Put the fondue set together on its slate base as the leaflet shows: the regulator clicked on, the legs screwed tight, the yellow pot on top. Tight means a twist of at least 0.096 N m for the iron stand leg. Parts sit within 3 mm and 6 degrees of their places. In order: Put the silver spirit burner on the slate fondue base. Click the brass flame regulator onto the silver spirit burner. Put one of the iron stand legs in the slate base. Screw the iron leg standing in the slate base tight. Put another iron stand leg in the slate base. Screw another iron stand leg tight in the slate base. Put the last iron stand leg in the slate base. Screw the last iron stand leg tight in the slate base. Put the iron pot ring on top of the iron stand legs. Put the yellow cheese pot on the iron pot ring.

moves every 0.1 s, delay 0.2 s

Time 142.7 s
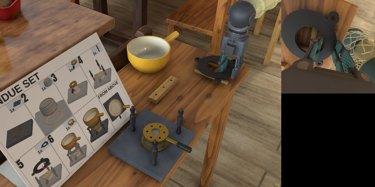C541 R580681491501600500581499441038e671627568

R499482499
R499491499
hold
hold
hold
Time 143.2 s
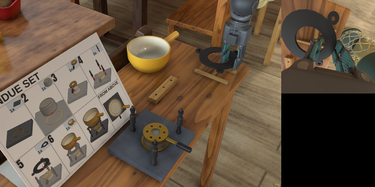C541 R580672491500600500581500441038e671622568

hold
hold
hold
R500499500
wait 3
R496492493
R490486485
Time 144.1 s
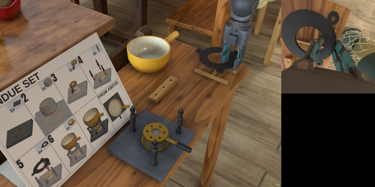C541 R580672491500600500581500441038e671623568

R482484473
R475484463e452484490
R472483459
R472484459500499501500
R473485459500499502500e450484481
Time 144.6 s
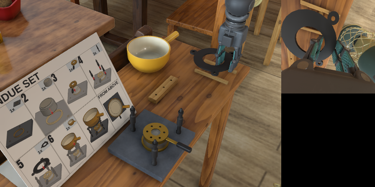C541 R571666478501600500581499441038e656616565

R473486459
R472486459
R472486458
R472486458501499501500e455486472
R473486459
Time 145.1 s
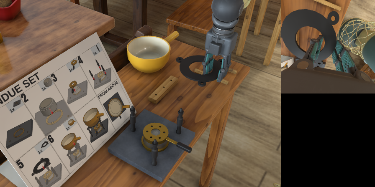C541 R555658455500600500581500442038e628607554

R473487459
R472486459
R472487458500499502500e463490467
R472488458e464493465
R472489458e467490463
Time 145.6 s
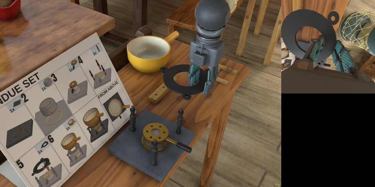C541 R540651432501600501582500443038e604598536

R472490458
R472493457
R472497459500499501500
R476502466
R481507474
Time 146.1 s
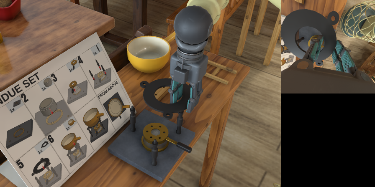C541 R524648409501600500583500444038e585594515

R489512485
R495514494
R499511500
R500506501
hold
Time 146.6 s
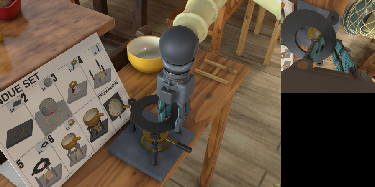C541 R517654399501600500583500444038e575596503

R500499500
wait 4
R501498501
hold
R501498500
hold
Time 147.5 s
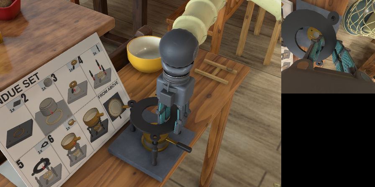C541 R517655399500600500583500444038e575597504

hold
R500503500
R500509500e497508501
R501511499e497509502
R501509499e498505501
R500504500e500500500
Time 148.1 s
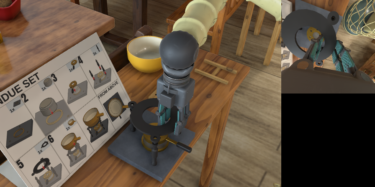C541 R517658399500600500583500444038e574600504

R500501500e501499500
Re501498500
hold
hold
hold
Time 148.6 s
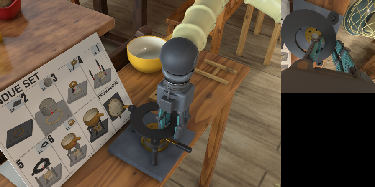C541 R517660399500600500583500444038e574600504

R500500500500500500516
hold
hold
hold
hold
hold
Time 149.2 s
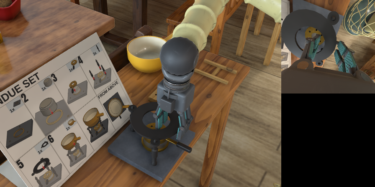C541 R517660399500600500583500444054e574600504

R500492500
R501484502
R501482509
R501484519500498500500
R501487534499497500500
R502490546500496500500
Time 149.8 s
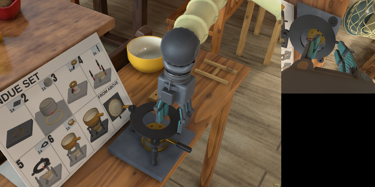C541 R517654402500600500583501445054e576597505

R503494552500496499500
R503497552500496499484e525510536
R503499553500495500500e526512535
R503499554501495500500e528510533
R503500554501496500500
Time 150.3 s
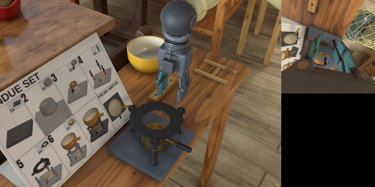C541 R519650428500600499587500451042e588599523

R503501552501496500500
R503501552501495499500
R503501552500495499500
R502501552500496500500e528512524
R502501552501496500500e527512522
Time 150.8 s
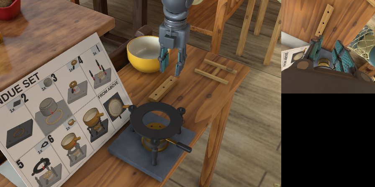C541 R521651458500600500591500460038e605605540

R503502552501495500500e527511520
R503502552501495500500e526510518
R502504553500496500500
R502506552500496500500
R502509546501496500500
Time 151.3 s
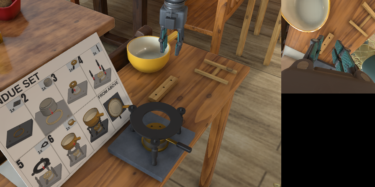C541 R522652487500600500595500468038e620611552

R502511538501497500500
R501514524501498500500
R500515512
R499512504
R499507500
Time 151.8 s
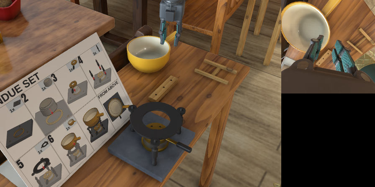C541 R523659508500600500596500473038e631617558

R500503499
hold
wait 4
R499500499
Re498504500
R500500499
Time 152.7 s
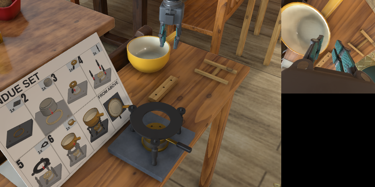C541 R523661508500600500596500473038e632618558

hold
hold
R500509499
R500520499
R500525500
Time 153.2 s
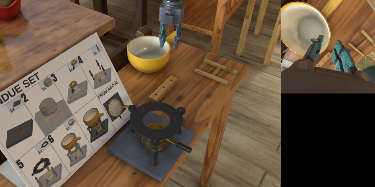C541 R523662508500600500596500473038e631619559

R500524500
R500519499
R500513499
R500506500
hold
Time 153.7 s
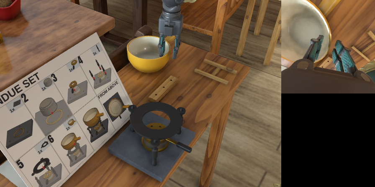C541 R523673508500600500596500473038e631624559

hold
R500500499500500500462
hold
hold
hold
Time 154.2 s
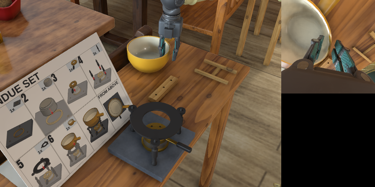C541 R523675508500600500596500473017e631624560

hold
hold
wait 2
R500492499
R500483499
R499474499e499491498
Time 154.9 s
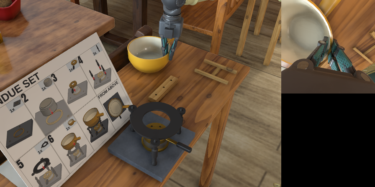C541 R523675508498600500596502473011e632624560

R500469499e499491498
R499472500e501488498
R500476500
hold
R500493500
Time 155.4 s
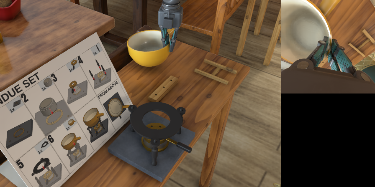C541 R523663508502600499596498473011e630619558

hold
hold
R500490491502501503500
R500485481
R500481467502502503500
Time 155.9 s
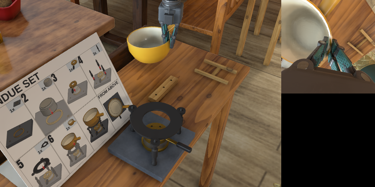C541 R523661508502600499596498473011e630619558

R501482457502503503500
R501483451502504504500e480488487
R500484450501504504500e479489486
R500485450501504503500
R500484450501504503500
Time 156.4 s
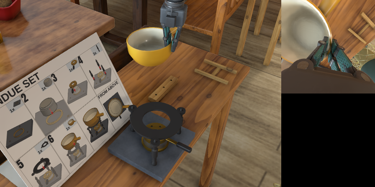C541 R523653489499600502595501467011e623612553

R500484448501504503500
R500485448502504503500
R500485449502504503500
R500485450502504503500e475485475
R500485450501504503500e474486473
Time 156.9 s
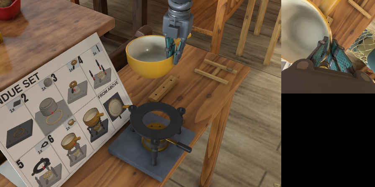C541 R523646458497600503591504459011e607601540

R499486450501504503500e476482471
R500486449502504503500e477479468
R500486449502504503500e478479466
R500485449501504504500e480479465
R500486449501504504500e480480463
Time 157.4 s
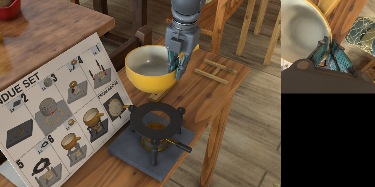C541 R522640433496600504587505452011e595594527

R500489449502504503500e480481461
R500492450502504503500e482482460
R501496457502503503500e485486465
R501500466502503503500e488490472
R500505480e492495483
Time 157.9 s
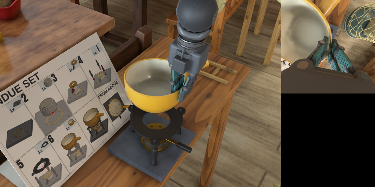C541 R522636405494600506583508444011e583585507

R500509491e496499493
R501508498e499500498
R501504500e501498499
Re501496498
hold
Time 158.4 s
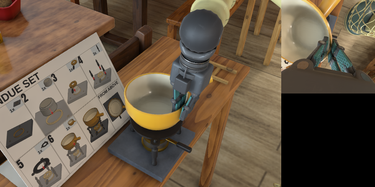C541 R522640395493600506581509442011e578585499

hold
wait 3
R501497500502500502500
hold
hold
hold
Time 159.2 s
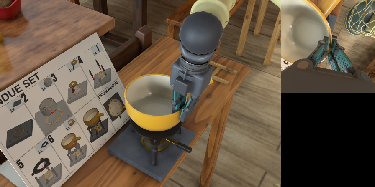C541 R522641395493600506581509442011e578585499

R501500501501501501500
R501504501
R500506501501500501500
R500506500
hold
hold
